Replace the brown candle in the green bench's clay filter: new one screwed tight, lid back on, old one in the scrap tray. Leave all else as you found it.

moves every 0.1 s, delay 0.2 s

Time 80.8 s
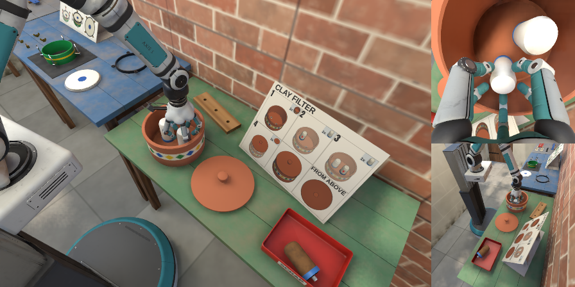C550 R470670403500600500578500563060t500462647i536488647m522531647r478531647l464488646e424523367

R501499500500448501500
R501500499500448501500l495501501
R500500499500448500500
R500500499500447500500l494501502
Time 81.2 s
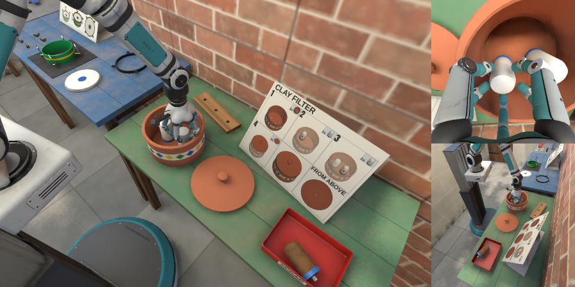C550 R470669403500600499510501599060t500462647i536488647m522531647r478531647l468488646e425523367

R500499499500447500500l497500501
R500499499500448500500l500499500
R499499499500453501500t500503500i497501500m498497500r502498500l505500499
R499499499500462501500t500505500i495502500m497496500r503496500l506501499
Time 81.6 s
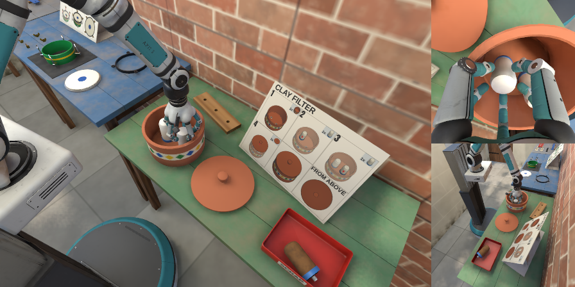C550 R470670403500600499436501577060t500462647i536488647m522531647r478531646l462489647e425523367

R499499499501475500500t500505500i495502500m497496500
R499499498501489500500t500505500i495502500m497496500r503496500l505502500
R500499499500497500500t500505500i495501500m497496500r503496500l504501500
Rt500499500i497500500m497496500r500499500l499500500
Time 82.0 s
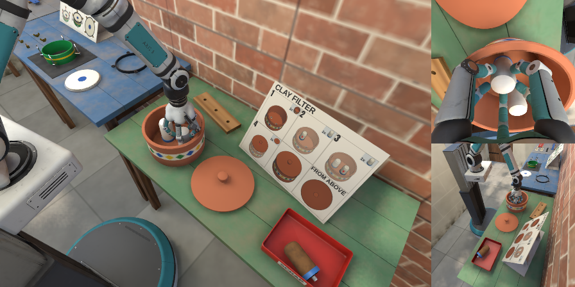C550 R470670403500600500407500538051t500466647i532490647m519527647r480527647l468490646e425523367

Rt500504499i494501498m497495498r503495498l505501498
R499500499500506500500t500508497i488503495m494490495r506491496l511503496
R500500499500517500500t500513495i484505492m491487492r510487493l516505493
R500499499500529499500t500512495m491488493
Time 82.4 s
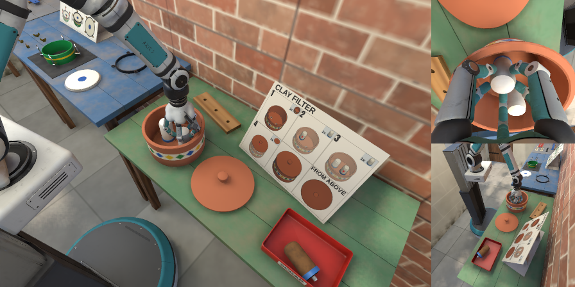C550 R470670403499600500407500538048t500467647i530490647m518525647r481526647l469490646e425523367

R500499499500542499500i485505493
R500499499500549500500r508487494
R500499498500552500500
R500499498500552500500
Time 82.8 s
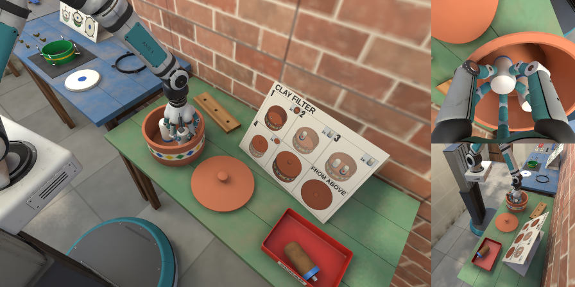C550 R470670403500600500437500578046t500469647i529491646m518525646r482526646l470491646e424523367

R500499499500552500500
R500499499500552500500
R500499498500552500500
R500499498500553500500
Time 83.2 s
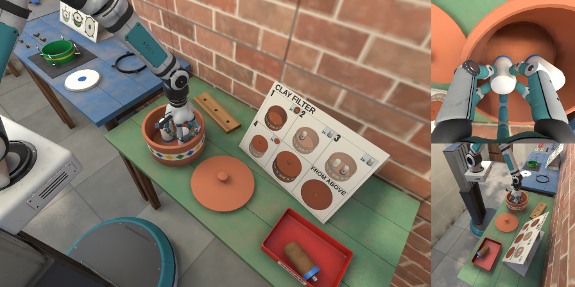C550 R470670403500600500511500599047t500469646i529491646m518525646r482526646l470491646e425523367

R500499499500553500500
R500499499500552500500
R499499499500552500500
R499499499500552500500
